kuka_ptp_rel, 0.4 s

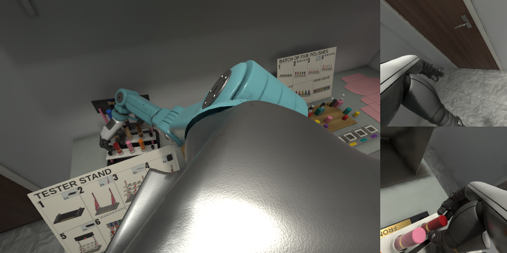R joints 30 24 10 50 55 -79 -89, 485 -379 122, 6 2 -100, 50 86 4, 33, tips 15 23 124, 21 71 125, 4 70 125. L joints 75 43 -36 119 61 -115 51, 443 235 552, 0 0 -100, -100 0 0, 96, tips 15 12 123, 21 -106 124, 4 -106 125. Torso joints 496. Base. Head -71 50. Camera 47 -73 750, 21 -61 -76, -95 -32 0

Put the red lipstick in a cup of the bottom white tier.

R: PTP_REL {A1 -3.22, A2 1.92, A3 1.45, A4 11.99, A5 1.35, A6 -6.68, A7 7.23}
R: GRIP(33.2)
